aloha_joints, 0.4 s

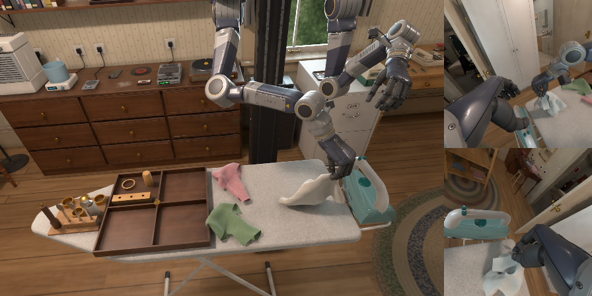R joints 7 52 -64 66 46 -57 0, 563 69 1051, 0 0 -100, 67 74 0, 0, tips 14 40 125, 18 53 126, 4 51 125, -12 47 122, -28 49 110. L joints 9 18 20 123 42 -102 -8, 441 203 1217, 17 -45 -88, -96 12 -25, 56, tips 15 -11 124, 21 -82 125, 4 -82 125, -13 -83 121, -27 -85 109. Torso joints 795. Base. Camera 1123 -302 1649, -77 3 -64, 8 100 -5
[0.165, 0.308, 0.348, 2.155, 0.738, -1.776, -0.134, 0.59, 0.015, -0.011, 0.124, 0.021, -0.082, 0.125, 0.004, -0.082, 0.125, -0.013, -0.083, 0.121, -0.027, -0.085, 0.109, 0.129, 0.911, -1.117, 1.153, 0.794, -0.994, -0.002, 0.00, 0.014, 0.040, 0.125, 0.018, 0.053, 0.126, 0.004, 0.051, 0.125, -0.012, 0.047, 0.122, -0.028, 0.049, 0.110, 0.795, 0.000, 0.000, 0.000]

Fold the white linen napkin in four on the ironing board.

[0.166, 0.310, 0.348, 2.156, 0.738, -1.779, -0.133, 0.58, 0.015, -0.011, 0.124, 0.021, -0.083, 0.125, 0.004, -0.083, 0.125, -0.013, -0.083, 0.121, -0.028, -0.085, 0.109, 0.130, 0.912, -1.117, 1.155, 0.794, -0.996, -0.001, 0.00, 0.017, 0.063, 0.115, 0.019, 0.038, 0.120, 0.005, 0.045, 0.122, -0.012, 0.047, 0.122, -0.027, 0.049, 0.110, 0.795, 0.000, 0.000, 0.000]
